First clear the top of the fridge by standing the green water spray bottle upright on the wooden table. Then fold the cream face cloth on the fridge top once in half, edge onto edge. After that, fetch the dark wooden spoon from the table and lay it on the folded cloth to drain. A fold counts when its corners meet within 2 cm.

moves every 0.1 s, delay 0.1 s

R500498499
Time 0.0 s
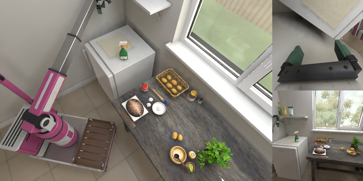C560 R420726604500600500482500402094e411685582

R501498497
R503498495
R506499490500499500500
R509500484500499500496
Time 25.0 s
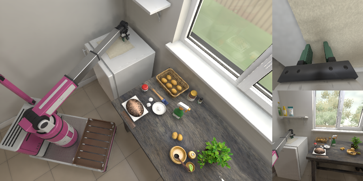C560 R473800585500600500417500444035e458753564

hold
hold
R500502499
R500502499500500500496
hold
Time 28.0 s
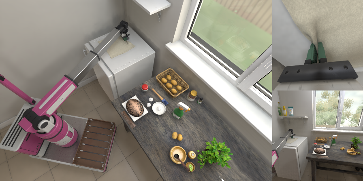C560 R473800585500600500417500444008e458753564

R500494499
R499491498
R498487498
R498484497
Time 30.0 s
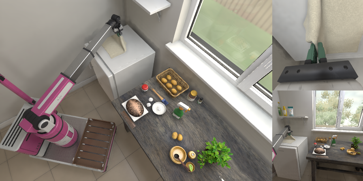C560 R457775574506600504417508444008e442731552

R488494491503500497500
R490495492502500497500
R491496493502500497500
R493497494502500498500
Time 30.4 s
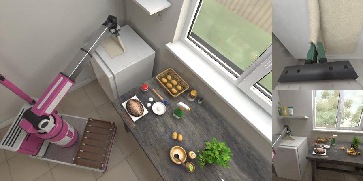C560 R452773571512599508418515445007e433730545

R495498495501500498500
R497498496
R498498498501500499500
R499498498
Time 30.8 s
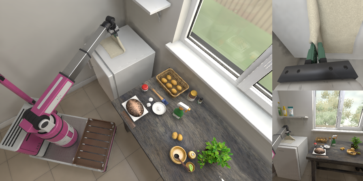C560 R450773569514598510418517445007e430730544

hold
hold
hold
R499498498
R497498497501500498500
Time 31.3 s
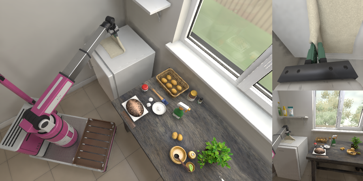C560 R450773569515598510418518445007e430730543

R494500495503500496500
R492501492504500495500
R489502491505500493500
R487503491505500492500
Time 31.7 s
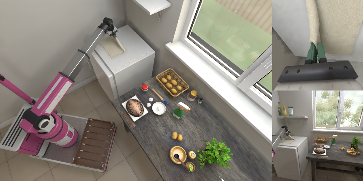C560 R447774567521597514420525446007e426731540

R487504491505500492500
R488505491506500492500
R488506491506500492500
R489507492506500492500
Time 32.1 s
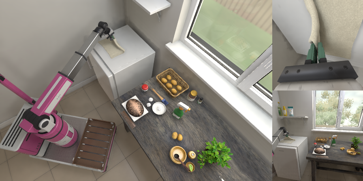C560 R441777563534591523424541449007e412737530

R490509492506500492500
R491510492505500492504
R493509493504500493500
R494508495504500495500
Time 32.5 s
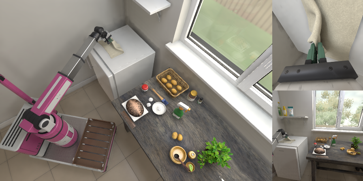C560 R437781560543585529429552452006e405743525

R496506496503500497500
R498504497502500498500
hold
hold
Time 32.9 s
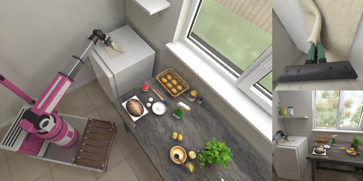C560 R435784559547582532432557454006e401748521

R500498499500500500504
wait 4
R500499499
R499501498
R497504497
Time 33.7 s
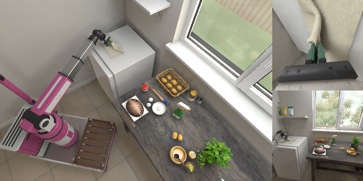C560 R435784559547582532432557454006e401748521

R495506495
R495507495
R495507495
R496508496
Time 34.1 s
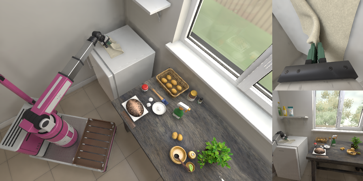C560 R433788558547582532432557454006e398752520

R496509496
R496510497
R497510497
R498509497
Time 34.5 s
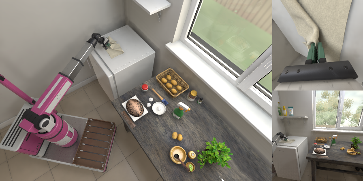C560 R431792557547582532432557454006e397755519

R498507497
R499505498
R500503499
hold
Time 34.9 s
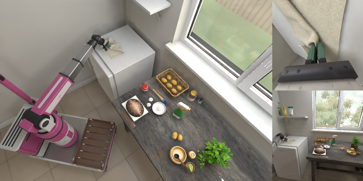C560 R431796556547582532432557454006e396758518

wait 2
R501498500500500500514
R502497501
R502496501
R502495500500500500513
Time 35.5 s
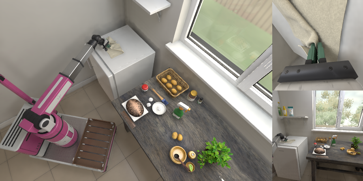C560 R431796557547582532432557454020e397758519

R501495499
R501495499
hold
hold
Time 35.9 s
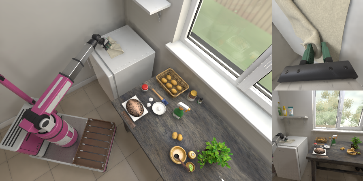C560 R431795557547582532432557454026e397757519

hold
R499496498
R497493497
R495489495500500501500
R494486494499500502500
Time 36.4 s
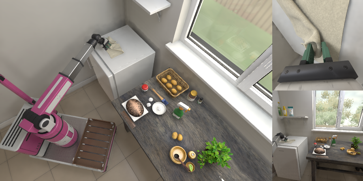C560 R431793556547582532432557454026e396756518

R496484495498500503500
R499483497497500504500
R502483498496500506500
R505483498495500507500
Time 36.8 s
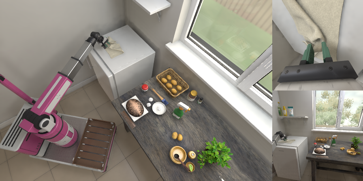C560 R429786555543586529429552452026e398747518

R507485498495500508500
R508487499495500508500
R507489499496500506500
R505492499498500503500
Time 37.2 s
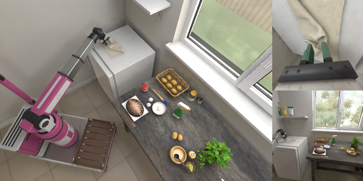C560 R432781554534591523424541449026e403742521

R503496499499500501500
hold
hold
hold
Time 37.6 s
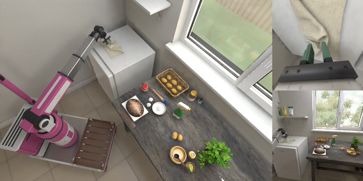C560 R433780554531593521423538448026e406739522

R501498500500501501500
R502498500500501502500
R503499501499501503500
R505499501498501504504
R508499502497502506500
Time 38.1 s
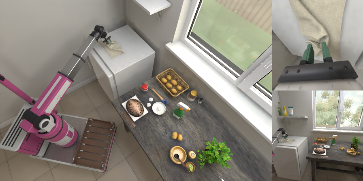C560 R434780555529594520422535449026e407739523

R511499503496503507500
R513500504496504508500
R513500505496504510500
R513500505495504510500
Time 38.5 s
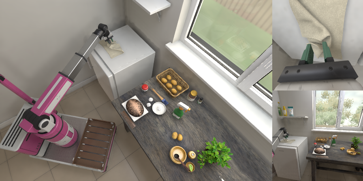C560 R439780557518597513416522451030e419737530

R514500505494504510500
R514500505495504511500
R514500505495504511504
R513500505495504510500
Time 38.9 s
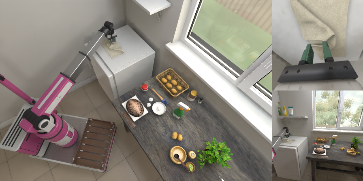C560 R444781559505600505411507455030e428737535

R513501505495504510500
R514501504495504510500
R514501504495504510500
R513503505495504511500
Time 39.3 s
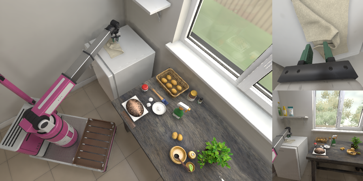C560 R450782562489599498409489460034e441738542

R513505505495504511500
R512509504495503510505
R509512502495502509500
R505516500497501506500
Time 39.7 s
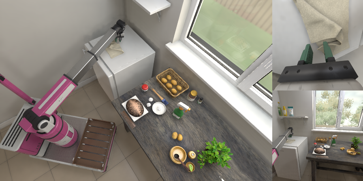C560 R455785564473596491410472467034e453742548

R502518499499501504497
R500516498
R500513499500500501500
R500511499
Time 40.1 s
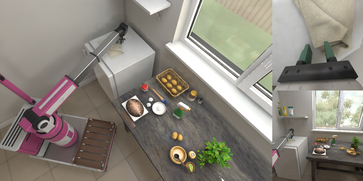C560 R456794564467594488412465469036e458751549

R500509500
R500505499
R500502499
R500500499
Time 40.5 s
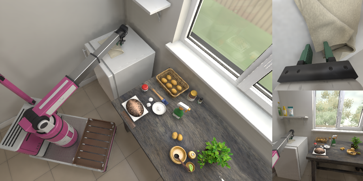C560 R456797564466593488412464469036e458754549

hold
hold
R499499499500500500496
R497499498500500500493
R495499497
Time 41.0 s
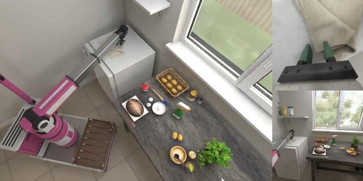C560 R456798564466593488412464469031e457755549

R495499497500500500496
R497498498500500500493
R498497498500500500494
R498496498
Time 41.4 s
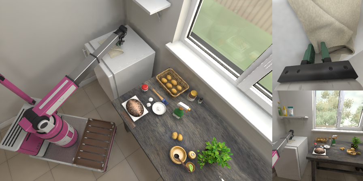C560 R454798563467593488412464469019e455755548

R497496498
hold
hold
hold
